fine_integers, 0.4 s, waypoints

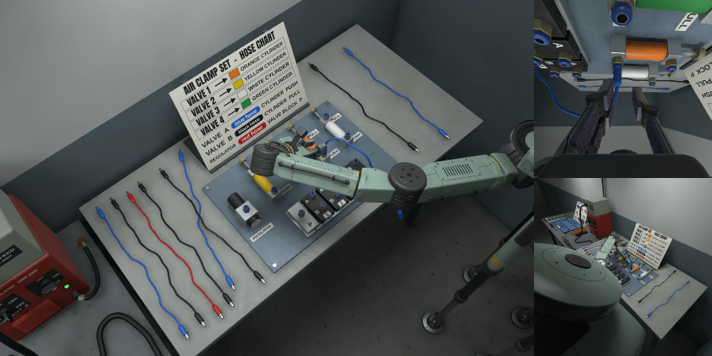R 691 327 975, 0 -79 -62, 100 0 0, 26. Base. Camera 161 948 2236, 38 -31 -87, -69 -72 -5
69137,32692,97516,16857,16773,-8144,2564,0,0,0

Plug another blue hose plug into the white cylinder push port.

74581,24047,103840,19850,14029,-3642,2566,-6,14,1
